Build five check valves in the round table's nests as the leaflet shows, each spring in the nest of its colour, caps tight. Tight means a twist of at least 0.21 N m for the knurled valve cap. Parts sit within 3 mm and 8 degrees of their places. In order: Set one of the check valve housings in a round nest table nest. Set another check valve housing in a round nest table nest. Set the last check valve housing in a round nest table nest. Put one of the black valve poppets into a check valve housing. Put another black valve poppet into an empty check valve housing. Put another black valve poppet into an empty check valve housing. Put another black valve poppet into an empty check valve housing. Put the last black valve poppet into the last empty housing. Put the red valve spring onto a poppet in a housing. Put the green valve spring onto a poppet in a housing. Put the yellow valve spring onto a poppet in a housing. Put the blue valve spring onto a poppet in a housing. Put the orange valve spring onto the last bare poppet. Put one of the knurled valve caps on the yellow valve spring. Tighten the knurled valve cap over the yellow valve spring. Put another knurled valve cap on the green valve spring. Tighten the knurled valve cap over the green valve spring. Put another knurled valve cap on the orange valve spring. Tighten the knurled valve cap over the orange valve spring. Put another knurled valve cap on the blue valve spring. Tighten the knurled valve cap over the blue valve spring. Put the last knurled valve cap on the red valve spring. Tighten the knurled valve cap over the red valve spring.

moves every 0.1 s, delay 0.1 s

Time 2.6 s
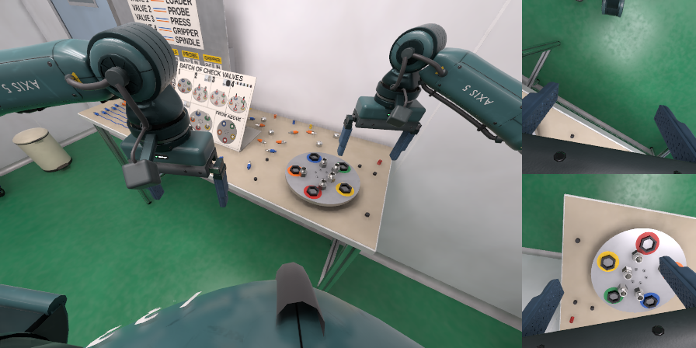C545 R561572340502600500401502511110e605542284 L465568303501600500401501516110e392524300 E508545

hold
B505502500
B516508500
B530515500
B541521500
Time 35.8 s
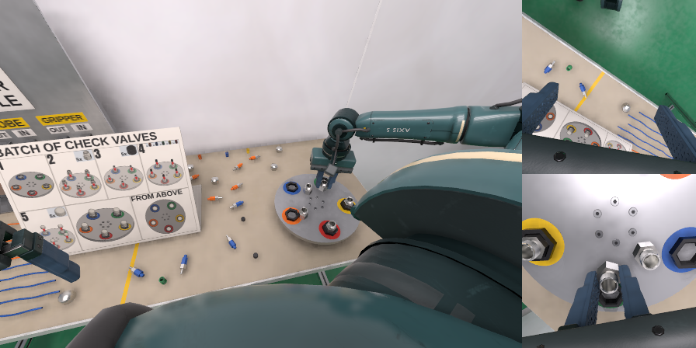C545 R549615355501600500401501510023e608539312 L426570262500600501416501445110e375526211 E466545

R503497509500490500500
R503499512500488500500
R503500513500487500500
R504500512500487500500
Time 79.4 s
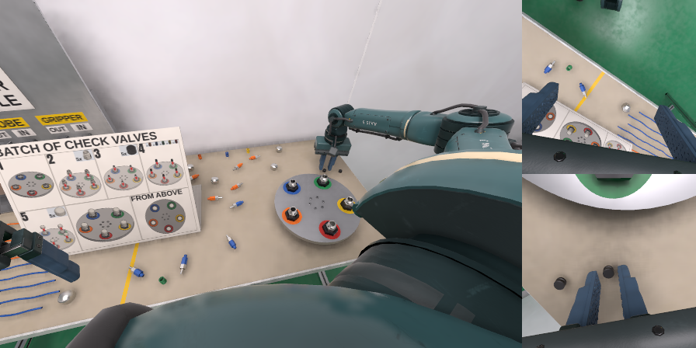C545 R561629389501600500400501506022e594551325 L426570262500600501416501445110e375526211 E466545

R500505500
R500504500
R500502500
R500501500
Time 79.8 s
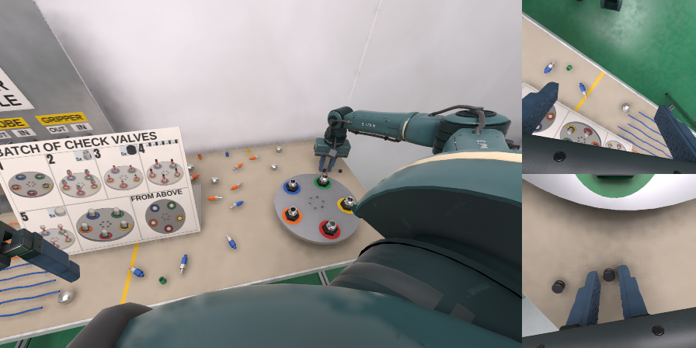C545 R561631389501600499400501506022e594552325 L426570262500600501416501445110e375526211 E466545

hold
hold
R500500500500500500488
hold
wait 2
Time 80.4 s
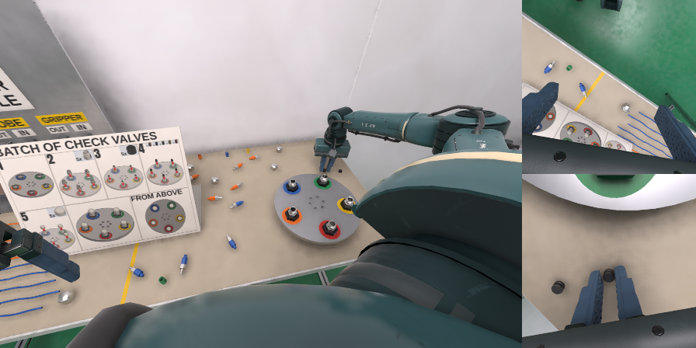C545 R561631389501600500400501506012e594552325 L426570262500600501416501445110e375526211 E466545

hold
R500500500500500500497
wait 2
R500496500
R500491500
R499484499
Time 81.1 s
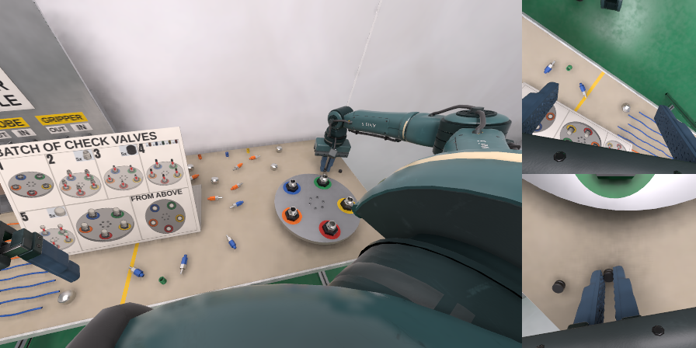C545 R561631389501600499400501506012e594552325 L426570262500600501416501445110e375526211 E466545

R498479497
R497475493
R496473490500499500500
R495471486
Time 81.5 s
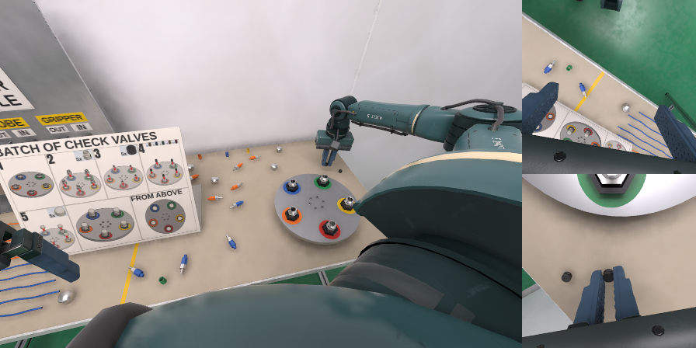C545 R561622387501600500400501506012e596549324 L426570262500600501416501445110e375526211 E466545

R494472483500499500500
R492479479500498500500
R491488475499497500500
R489494471499497500500
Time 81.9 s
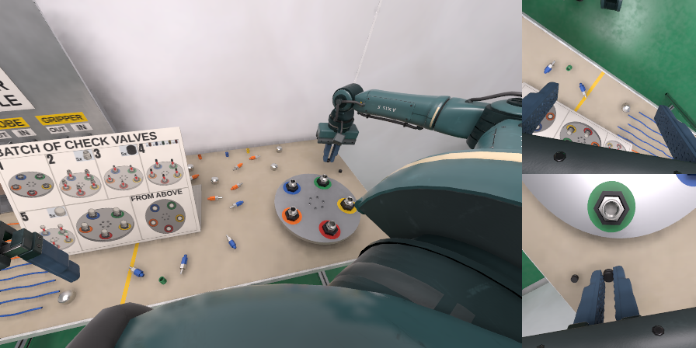C545 R557610378502600500400502503012e601544319 L426570262500600501416501445110e375526211 E466545

R489499469500497500500
R490502472500497500500
R492504477
R495505487499499500500
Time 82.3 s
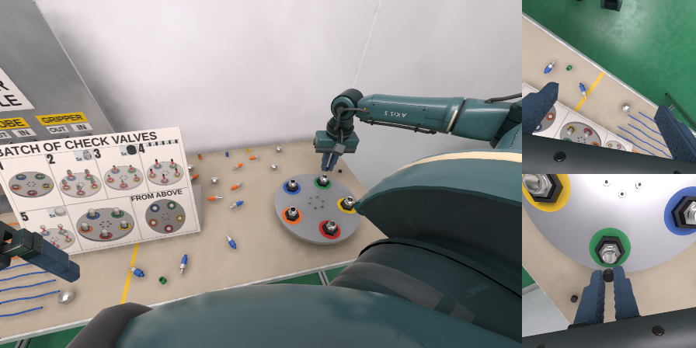C545 R553610366502600501400502499012e606541315 L426570262500600501416501445110e375526212 E466545

R498505496
hold
hold
hold
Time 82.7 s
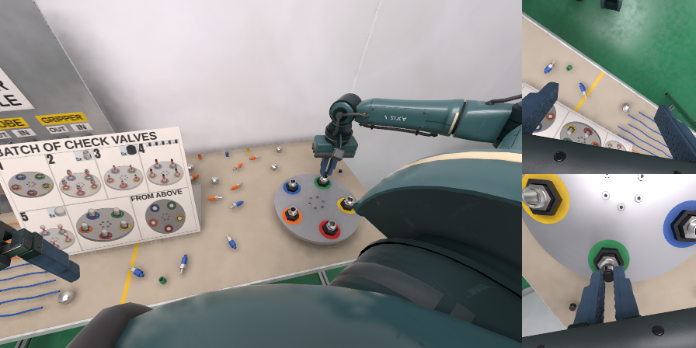C545 R552611364502600500400502498012e606541314 L426570262500600501416501445110e375526211 E466545

R500500500
R500501500
hold
R500501500
R500502499
hold
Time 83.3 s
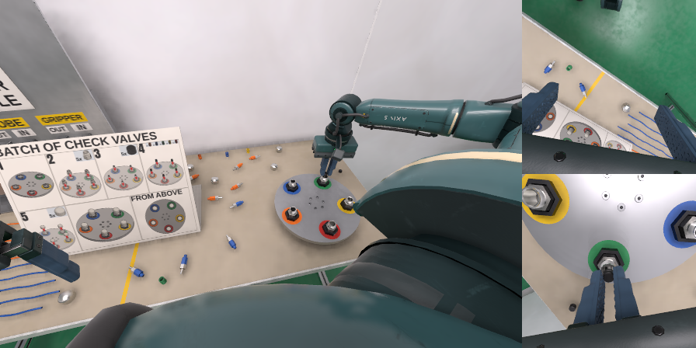C545 R552612364502600500400502498012e606541314 L426570262500600501416501445110e375526211 E466545

R501502500
R500502500
R500503500
R499503500
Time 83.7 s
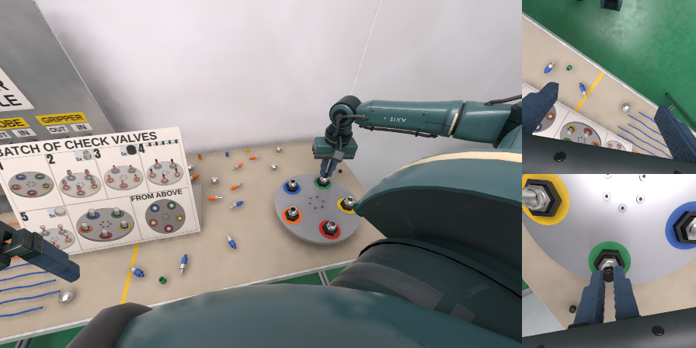C545 R552613364502600500400502498012e606541314 L426570262500600501416501445110e375526211 E466545

hold
R500501500
R500501500
hold
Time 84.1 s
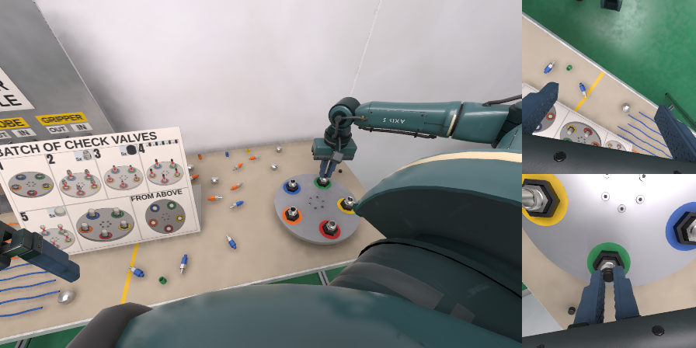C545 R552613364502600500400502498012e606541314 L426570262500600501416501445110e375526211 E466545

hold
R500500500500500500510
hold
hold
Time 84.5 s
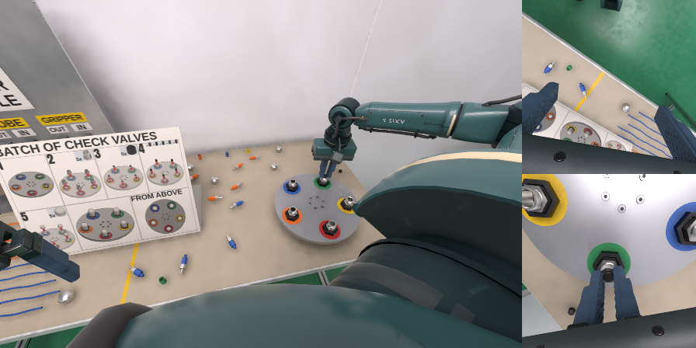C545 R552614364502600500400502498017e606541314 L426570262500600501416501445110e375526211 E466545

hold
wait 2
R500496501
R502492502
R509493508500502500500
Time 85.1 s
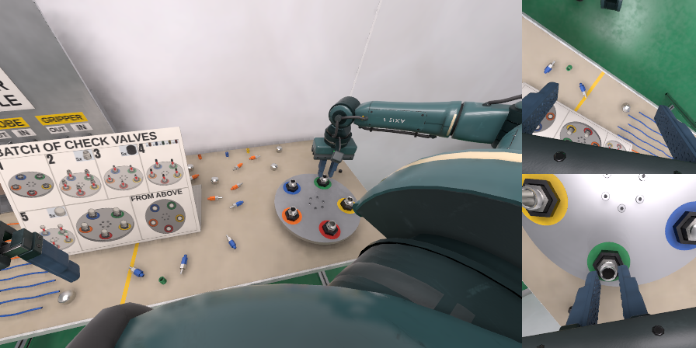C545 R552613364502600500400502498022e606541314 L426570262500600501416501445110e375526211 E466545

R517496516500504500500
R522500522500505501500
R524502524500505501500
R524502524500505500500
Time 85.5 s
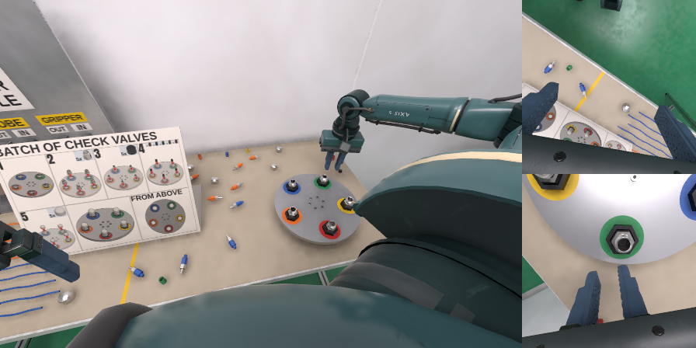C545 R559611370501600500400501503022e606540314 L426570262500600501416501445110e375526211 E466545

R523503524500505500500
R522509522500505500500
R520516519500504500500
R518522517501503499500
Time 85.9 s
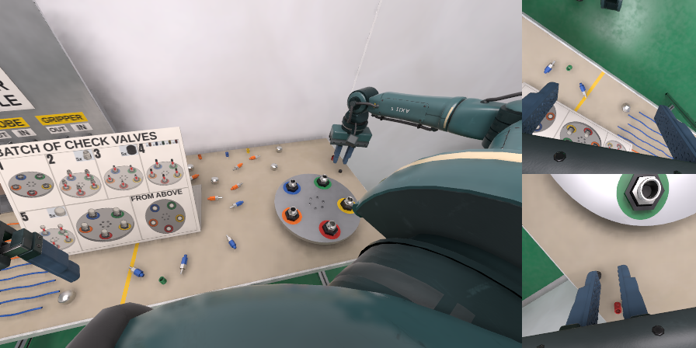C545 R569613380500600499401501510022e604542316 L426570262500600501416501445110e375526211 E466545

R516524516501503499500
R512523512
R508520507500501500500
R504514504
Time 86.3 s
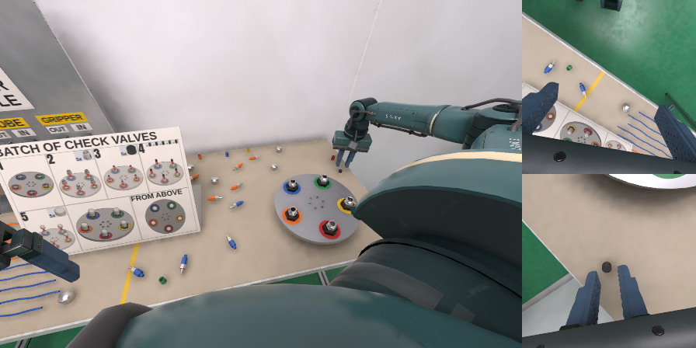C545 R575623387501600499401501514022e601546320 L426570262500600501416501445110e375526211 E466545

R501508501
R500504500
hold
hold
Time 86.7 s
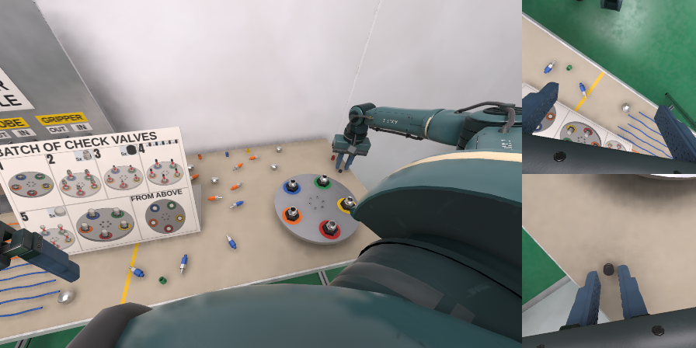C545 R576628388501600499401501515022e600548321 L426570262500600501416501445110e375526211 E466545

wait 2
R500501500
R500503500
R500505500
R500506500
R500506500
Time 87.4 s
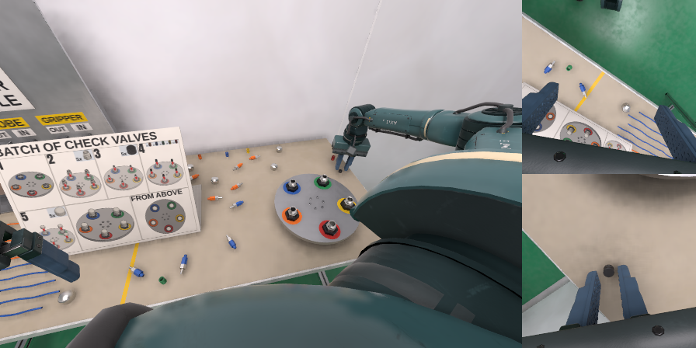C545 R576628388501600499401501515022e599548321 L426570262500600501416501445110e375526211 E466545

R500505500
R500504500
hold
hold
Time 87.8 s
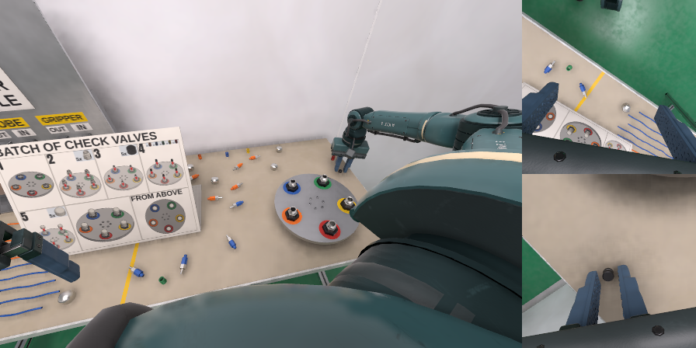C545 R576631388501600499401501515022e599549321 L426570262500600501416501445110e375526211 E466545

hold
R501500500500501499488
hold
R500500500500500500500
hold
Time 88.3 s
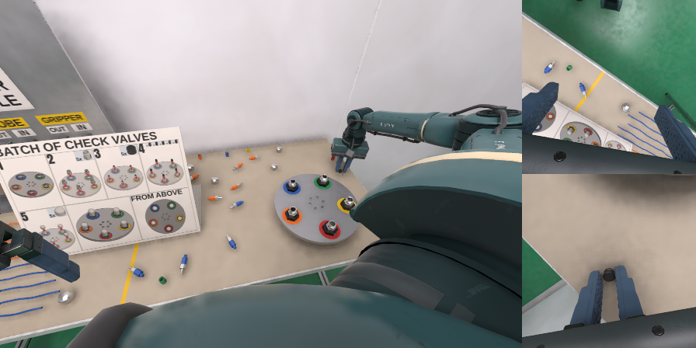C545 R577631388502600499401502516012e599549321 L426570262500600501416501445110e375526211 E466545

R500500500
R500500500500500500497
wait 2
R500496500
R500491500
R499483498
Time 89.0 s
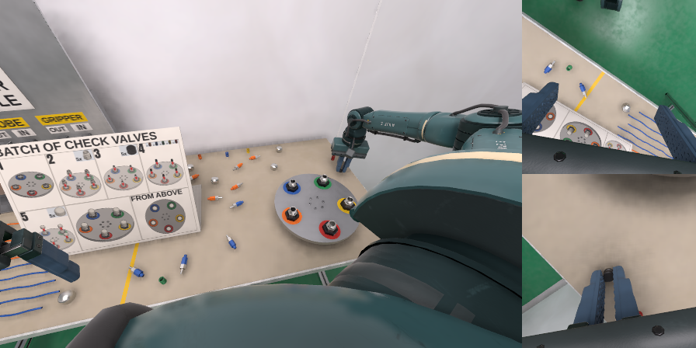C545 R577630388502600499401502515011e599549321 L426570262500600501416501445110e375526211 E466545

R498478495
R497473490500499500500
R497471484500498500500
R496471480500498500500
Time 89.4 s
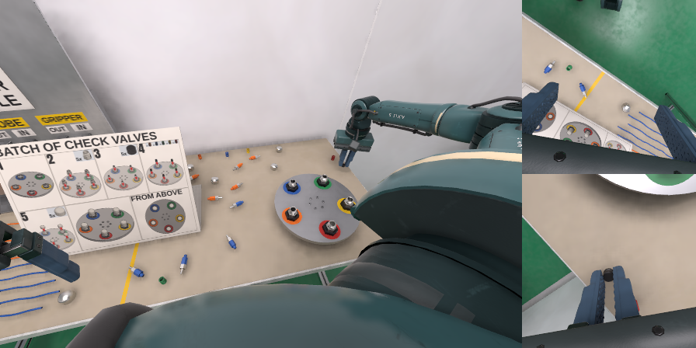C545 R576620384502600500401502514011e602545318 L426570262500600501416501445110e375526211 E466545

R495472478500498500500
R493480473500497500500
R492490468499496500500
R492496464499496500500
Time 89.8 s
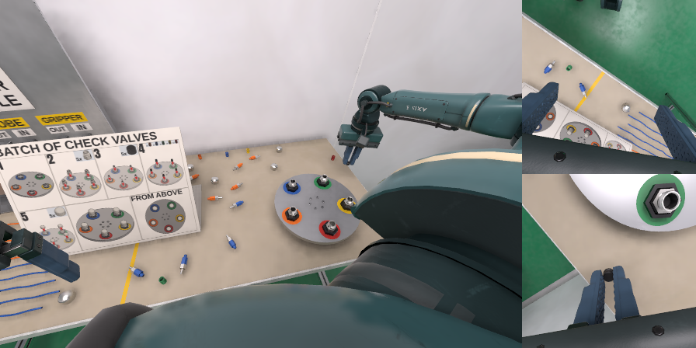C545 R573610374502600500401502510011e608538311 L426570262500600500416501445110e375526211 E466545

R492499463499496501500e511489481
R492500463499496501500
R491500464500496500500
R491501463500496500500
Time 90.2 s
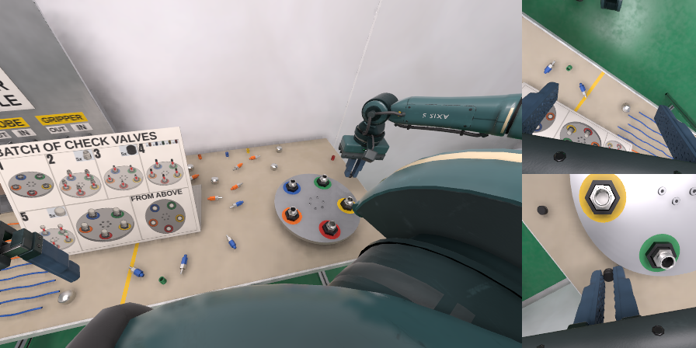C545 R570609358501600500400501504011e613532302 L426570262500600500416501445110e375526211 E466545

R491501463499496500500
R493501467499497500500
R494503474500498501500
R496505485
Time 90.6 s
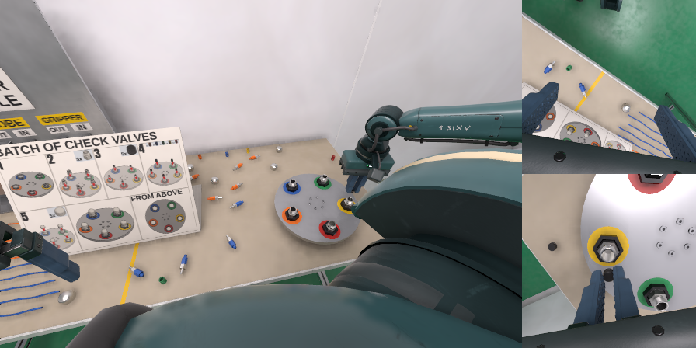C545 R566609343502600500400502499011e616527295 L426570262500600501416501445110e375526212 E466545

R499505495
R500503500
hold
hold
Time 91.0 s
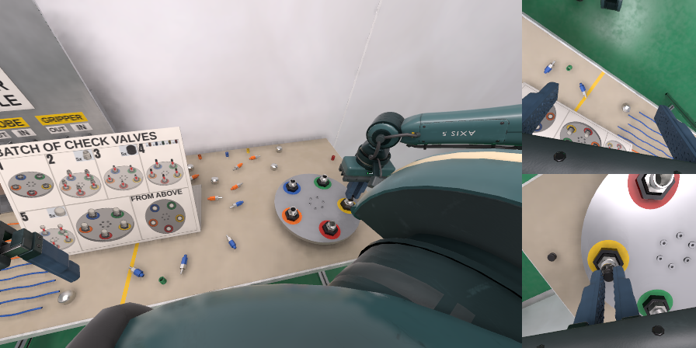C545 R566611340501600500400501499011e616526294 L426570262500600501416501445110e375526211 E466545

R500500500
R500501500
hold
R500501500
R500502500
R500502500
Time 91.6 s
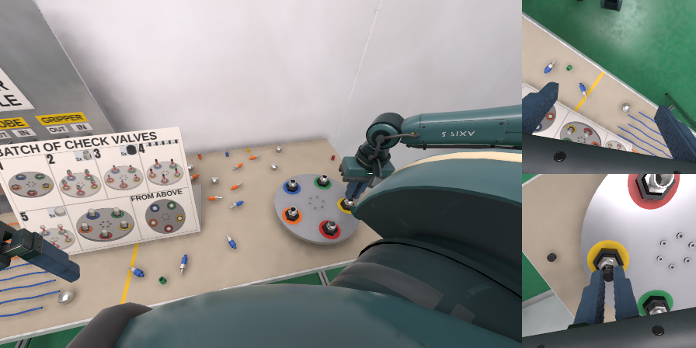C545 R566611340501600500400501499011e616526294 L426570262500600501416501445110e375526211 E466545

R500502500
R500503500
R500503500
R500503500
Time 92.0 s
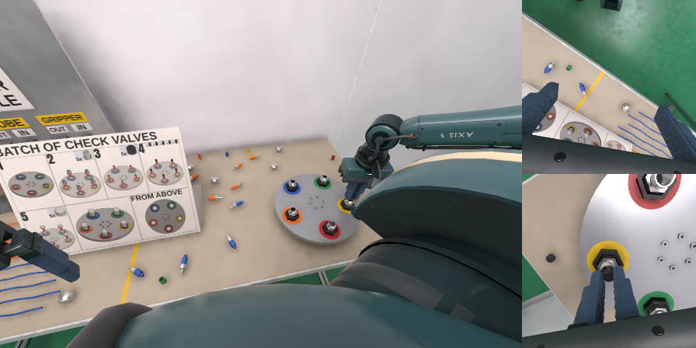C545 R565613340501600500400501499011e616526295 L426570262500600501416501445110e375526211 E466545

R500502500
R500502500
hold
hold
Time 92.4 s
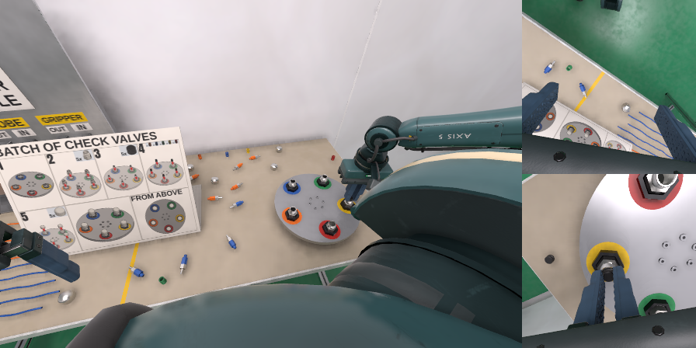C545 R565614340501600500400501499011e616527295 L426570262500600501416501445110e375526211 E466545

hold
R500500500500499500510
hold
hold
hold
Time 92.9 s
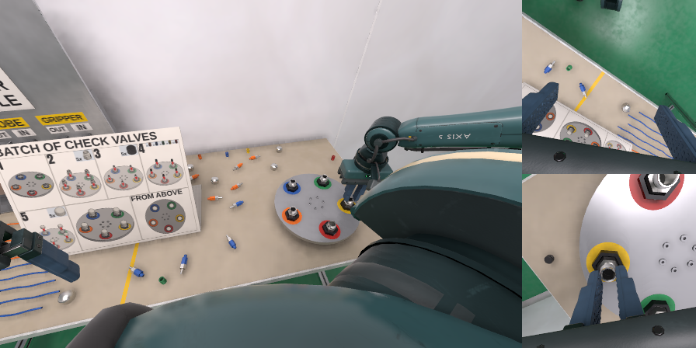C545 R565614340501600500400501498017e616527295 L426570262500600501416501445110e375526211 E466545

hold
hold
R501496500
R503492499500501500500
R512493498500502500500
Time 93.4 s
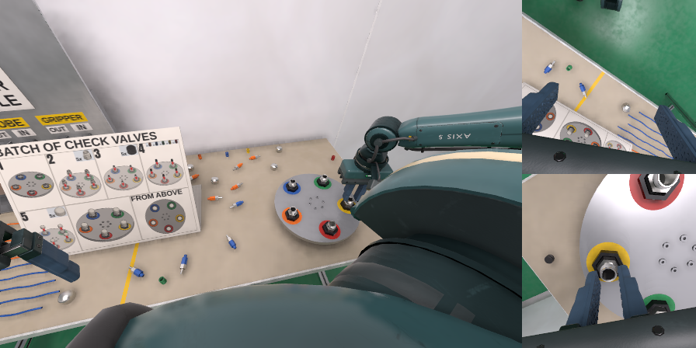C545 R566613340501600500400501498021e616526295 L426570262500600501416501445110e375526211 E466545

R521497496500502500500e504494484
R529500495500503499500
R531502495500504500500
R529508495500504500500
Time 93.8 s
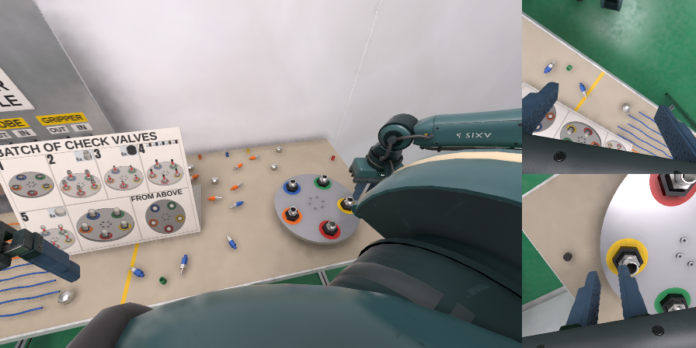C545 R574612339502600500400502501021e618523288 L426570262500600501416501445110e375526211 E466545

R526514496500503500500
R522521497
R518525498500501499500
R512524498500501499500
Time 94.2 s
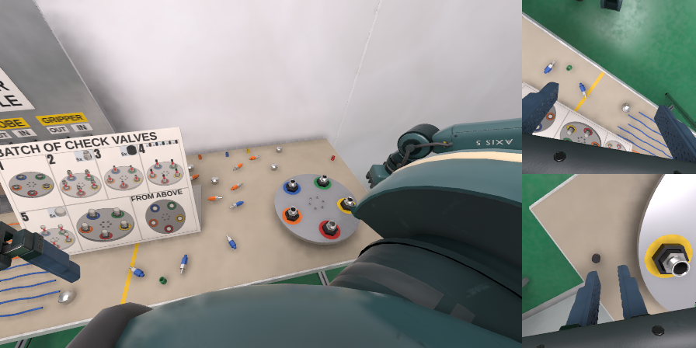C545 R585617337501600500400501505021e618521284 L426570262500600501416501445110e375526211 E466545

R507520498500501500500
R504514499
R501509500
hold
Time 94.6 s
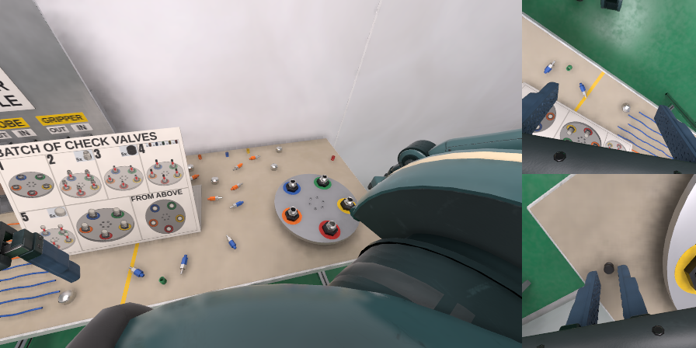C545 R589626337502600500400502507021e618523288 L426570262500600501416501445110e375526211 E466545

R500501500
hold
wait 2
R500501500
R500502500
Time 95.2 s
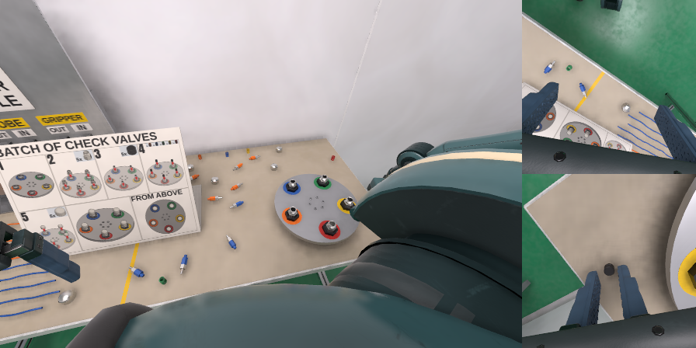C545 R589627337502600500400502507021e618523288 L426570262500600501416501445110e375526211 E466545

R500504500
R500505501
R500505501
R500505500499500500500
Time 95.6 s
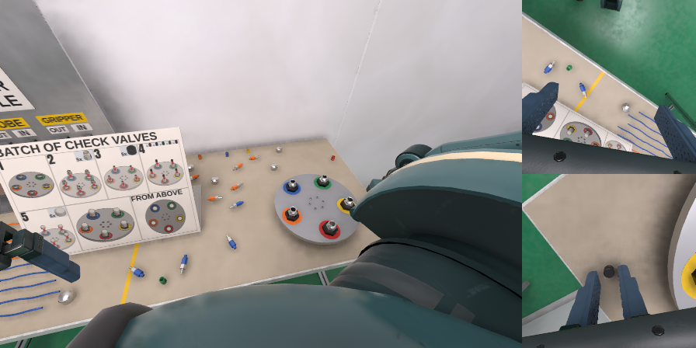C545 R589629337502600500400502507021e617524290 L426570262500600501416501445110e375526211 E466545

R500505500
R500505500
R500504500e501504499
hold
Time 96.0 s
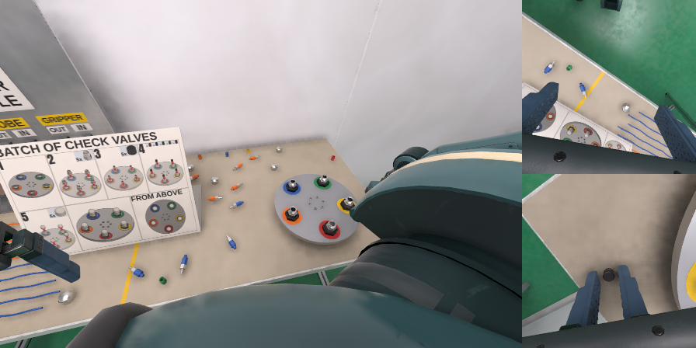C545 R589631337502600499400502507021e617525291 L426570262500600501416501445110e375526211 E466545

R500501500
hold
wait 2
R500500500500500500488
hold
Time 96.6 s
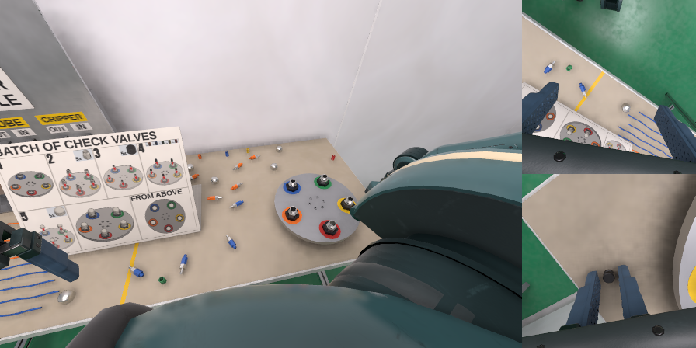C545 R589631337502600499400502507021e617525291 L426570262500600501416501445110e375526211 E466545

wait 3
R500500500500500500497
hold
hold
R500496500
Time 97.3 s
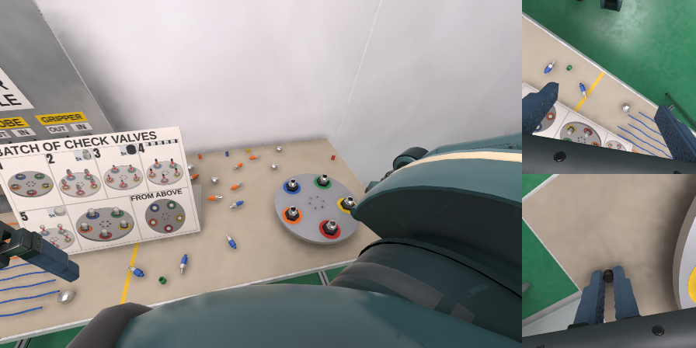C545 R589631337502600499400502507012e617525291 L426570262500600501416501445110e375526211 E466545

R500491500
R499484499
R496479499
R491475497500499500500
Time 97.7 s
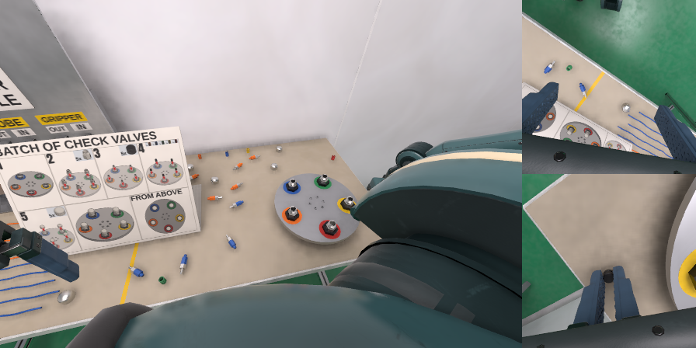C545 R589626337502600499400502507012e618524289 L426570262500600501416501445110e375526211 E466545

R486473495500498500500
R483473494500498500500
R480474493500498501500
R476480490500497501500e502499493
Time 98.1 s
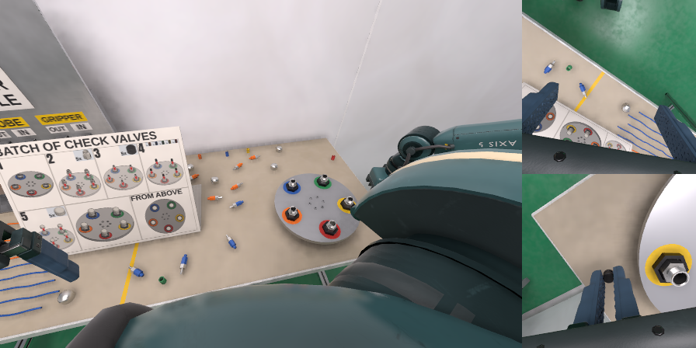C545 R582614335502600499400502504012e618520283 L426570262500600501416501445110e375526212 E466545

R474487488500497500500
R470494488500496500500
R468499488499496500500
R466500487499496500500
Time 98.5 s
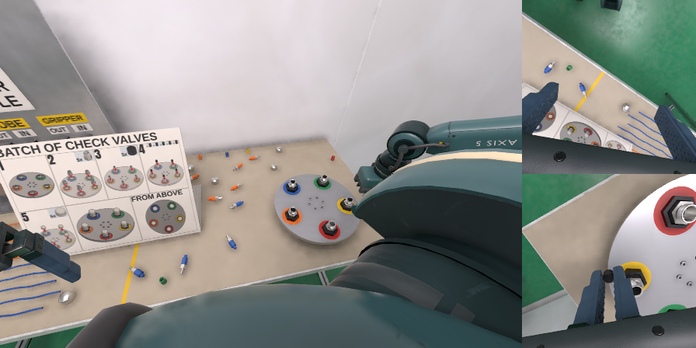C545 R570610330501600499400501499012e618520283 L426571263500600501416501445110e375526212 E466545

R466500486500496500500
R466500486500496500500
R467501486500496501500
R471502489500496501500
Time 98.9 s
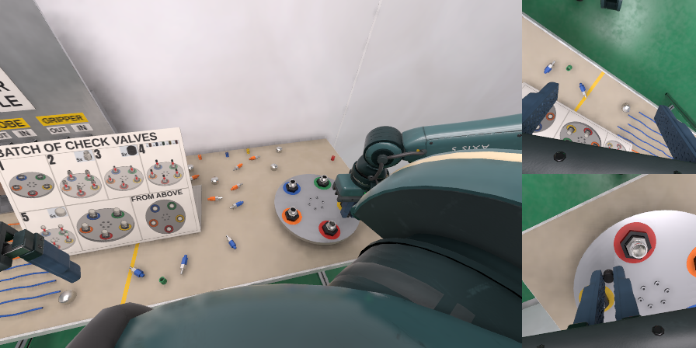C545 R555610324502600499400502493012e617524292 L426571262500600501416501445110e375526212 E466545

R477503491500497500500
R487504495
R496505498
hold
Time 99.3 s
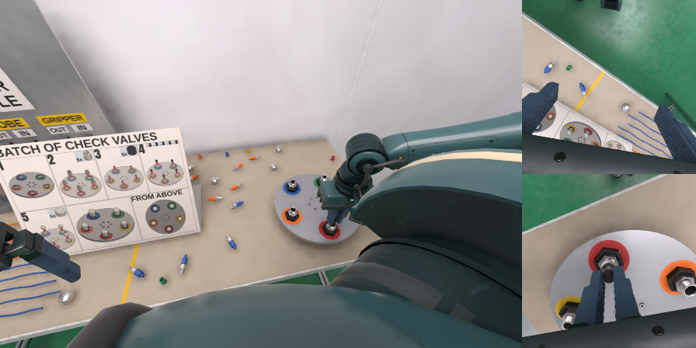C545 R548611320502600500401502489012e614530300 L426571262500600501416501445110e375526211 E466545

hold
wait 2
R500501500
hold
R500501500
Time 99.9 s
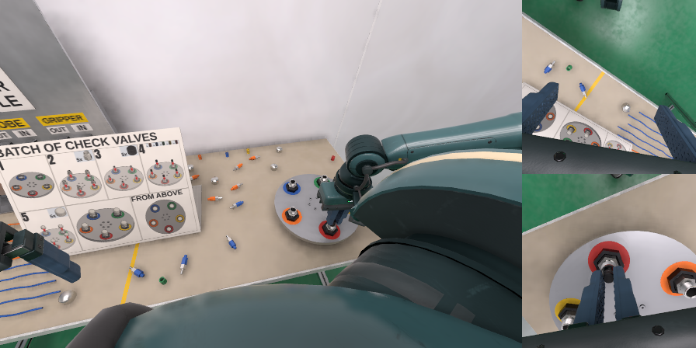C545 R548612320501600500401501489012e614530300 L426571262500600501416501445110e375526211 E466545

R500502500
hold
R500502500
R500503500
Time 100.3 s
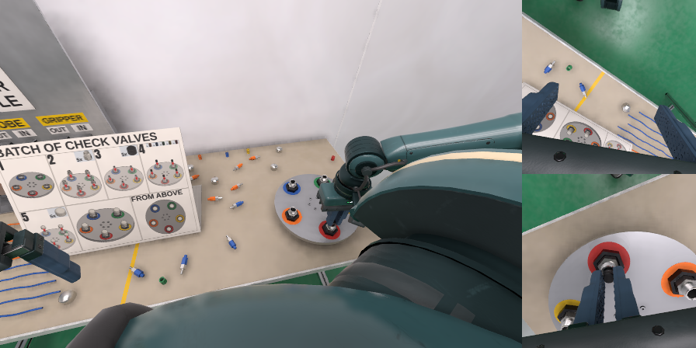C545 R547613320501600500401501489012e614530300 L426571262500600501416501445110e375526211 E466545

hold
R500502499
hold
hold
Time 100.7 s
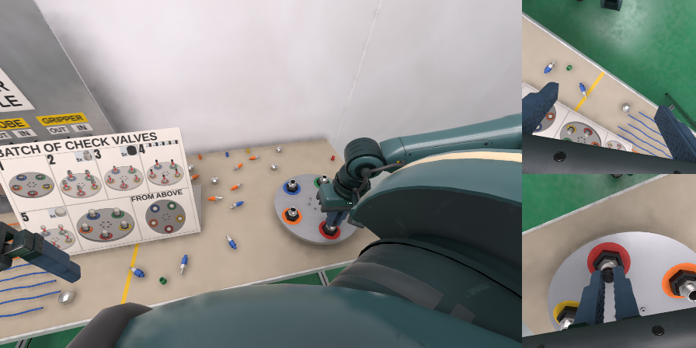C545 R547614320501600500401501489012e614530301 L426571262500600501416501445110e375526211 E466545

hold
R500500500500500500510
hold
hold
hold
